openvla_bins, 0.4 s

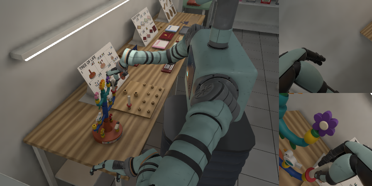R -146 -47 1198, -1 79 61, -96 -17 21, 10, tips 13 27 105, 18 49 106, 4 51 105. L -123 302 798, -42 70 58, 90 40 17, 81, tips 13 10 103, 18 -89 104, 3 -90 105. Base. Camera 925, 0 -80 -60

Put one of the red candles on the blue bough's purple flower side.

128 128 128 128 128 128 53 128 125 128 128 133 128 128 132 128 128 128 128 128 128 128 255 128 128 128 128 128 128 128 128 128 128 128 128
